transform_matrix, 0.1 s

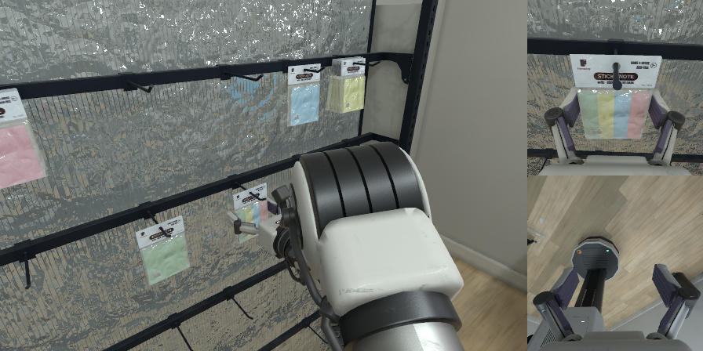R 564 -247 1172, 0 0 -100, 0 -100 0, 96. L 766 514 1001, 71 71 -1, 71 -71 0, 82. Camera 168 375 1383, 88 15 -44, 16 -99 -2
right matrix: 1.000 0.000 -0.002 0.564 0.000 -1.000 -0.001 -0.247 -0.002 0.001 -1.000 1.172; gripper: 0.096
left matrix: 0.008 0.708 0.706 0.766 0.008 -0.706 0.708 0.514 1.000 0.000 -0.012 1.001; gripper: 0.082

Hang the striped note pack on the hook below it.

right matrix: 1.000 0.000 -0.002 0.564 0.000 -1.000 0.000 -0.247 -0.002 0.000 -1.000 1.172
left matrix: 0.002 0.705 0.709 0.766 0.002 -0.709 0.705 0.515 1.000 0.000 -0.003 1.001; gripper: 0.073
